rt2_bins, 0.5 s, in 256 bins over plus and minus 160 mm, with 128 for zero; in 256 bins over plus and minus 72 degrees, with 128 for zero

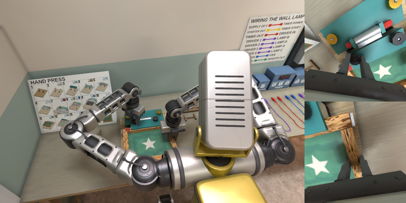R 295 66 64, 0 0 -100, 1 -100 0, 25. L 416 235 94, 0 0 -100, -67 -74 0, 27. Base. Camera -217 229 814, 72 -10 -68, -17 -99 -3

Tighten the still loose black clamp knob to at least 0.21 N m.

0 128 128 128 128 128 128 224 128 128 128 128 128 127 158 128 128 128
